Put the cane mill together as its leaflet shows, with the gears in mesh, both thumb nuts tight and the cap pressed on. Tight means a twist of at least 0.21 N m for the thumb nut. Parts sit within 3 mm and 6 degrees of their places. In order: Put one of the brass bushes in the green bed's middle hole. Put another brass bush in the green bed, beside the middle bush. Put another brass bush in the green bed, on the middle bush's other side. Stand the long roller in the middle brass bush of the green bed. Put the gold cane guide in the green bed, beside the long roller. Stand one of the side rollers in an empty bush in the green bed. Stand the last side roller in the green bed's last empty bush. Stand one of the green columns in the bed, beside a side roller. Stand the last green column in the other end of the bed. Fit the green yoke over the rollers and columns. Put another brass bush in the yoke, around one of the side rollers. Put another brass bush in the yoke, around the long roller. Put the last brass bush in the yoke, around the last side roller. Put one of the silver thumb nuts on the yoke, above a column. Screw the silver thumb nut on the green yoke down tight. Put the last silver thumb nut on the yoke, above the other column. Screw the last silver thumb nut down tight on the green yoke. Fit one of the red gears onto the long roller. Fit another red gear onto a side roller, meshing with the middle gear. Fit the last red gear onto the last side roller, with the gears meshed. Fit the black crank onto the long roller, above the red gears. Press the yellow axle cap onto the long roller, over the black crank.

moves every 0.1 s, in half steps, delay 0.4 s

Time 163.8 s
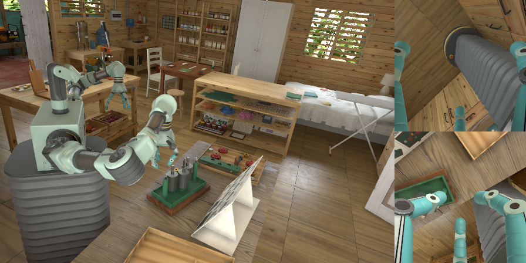C525 R481643481501600500400501498046t500469647i527516647m473515646e460609419 L397657647512594469580472446142t500582647i571459647m429459647e326631659

Re500498500 L529492474512510503500e547484509
Re503506503 L524490475512510503500e544478506
L522486478514510503500e542472504
L522482478516510504500e542468504
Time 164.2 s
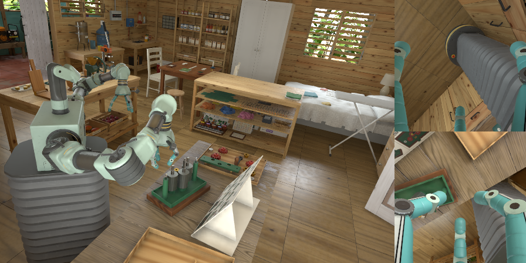C525 R481643481501600500400501498046t500469647i527516647m473515646e460610419 L403658642508595470575474439142t500582647i571459647m429459647e334633661

L519480482516508504500e534464502
L513482487514504503500e527468500
L509482490514504501500e525468498
L504482491514504501500e521468497
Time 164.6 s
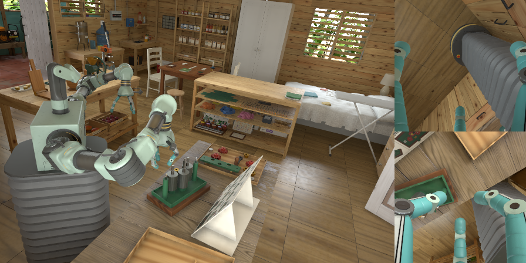C525 R481643481500600500400500498046t500469647i527516647m473515646e460610419 L408657639505597476572480433142t500582647i571459647m429459647e341630662

L504482493514504501500e519466496
L503482495514502503500e517466496
L501484496512500503500e514468495
L499484498512500503500
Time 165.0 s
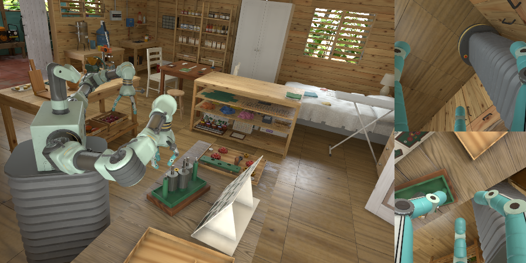C525 R481643481501600500400501498046t500469647i527516647m473515646e460610419 L411654637502599485570488429142t500582647i571459647m429459647e346624662

L499486498510500500500
L498486500508500500500
L498488500506500499500e507482496
L498490500506500501500e503482497
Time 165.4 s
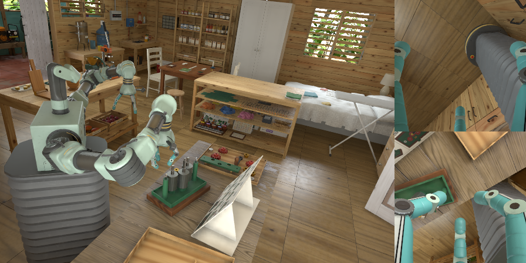C525 R481643481500600500400500498046t500469647i527516647m473515646e460610419 L411652637500600493569495428142t500582647i571459647m429459647e349619662

Le503484497
L497496497
hold
hold
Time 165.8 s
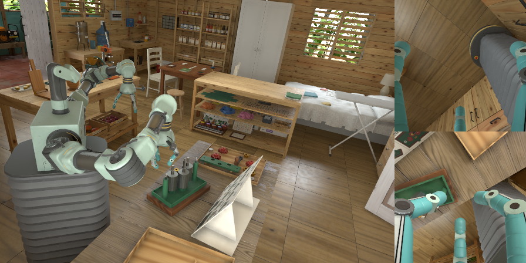C525 R481643481501600500400501498046t500469647i527516647m473515646e460610419 L411650637500600498569499428142t500582647i571459647m429459647e349616661

L498496500
hold
hold
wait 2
B500502498
